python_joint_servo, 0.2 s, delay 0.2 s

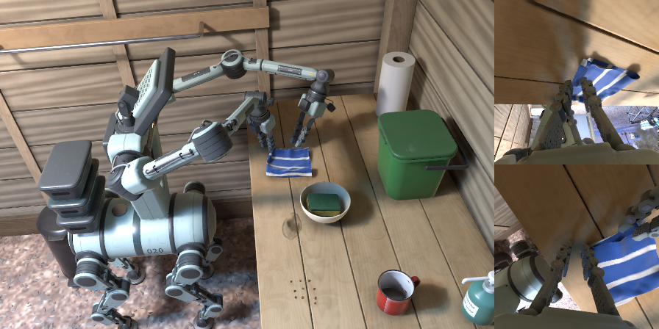R joints 127 17 -115 101 -61 59 26, 510 59 865, 14 22 -97, 73 -68 -5, 20. L joints 105 12 -106 44 -43 104 -115, 616 50 880, -42 -27 -87, 52 -86 2, 18. Torso joints 234. Camera 454 -1218 1935, -1 74 -67, 100 -4 -7
right.servo_j([2.210, 0.300, -2.008, 1.769, -1.063, 1.023, 0.459])
right.gripper.move(0.020)
left.servo_j([1.828, 0.214, -1.852, 0.768, -0.759, 1.821, -2.015])
left.gripper.move(0.018)
torso.move(0.234)

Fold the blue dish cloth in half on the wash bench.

right.servo_j([2.207, 0.300, -2.009, 1.769, -1.063, 1.021, 0.459])
left.servo_j([1.812, 0.233, -1.853, 0.806, -0.768, 1.791, -2.010])
